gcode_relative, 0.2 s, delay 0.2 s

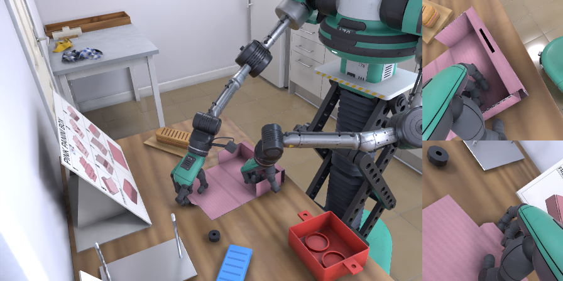R 631 -34 -2, -5 -2 -100, 97 24 -5, 21, tips 17 22 106, 17 72 108, 6 43 74, -10 40 66, -21 39 59. L 444 62 5, -9 20 -97, 4 98 20, 32, tips 16 -15 108, 16 -80 109, 6 -43 74, -10 -40 66, -21 -39 59. Base. Camera 959 660 690, -42 -72 -55, -83 54 -8

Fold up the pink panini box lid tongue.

T1 G91 G1 X-0.8 Y-0.2 Z1.0 A0.2 B-1.0 C0.0 S21.2
T2 G91 G1 X0.0 Y0.0 Z0.0 A0.0 B0.0 C0.0 S40.6
T2 M100 (index) -0.1 1.9 -0.1
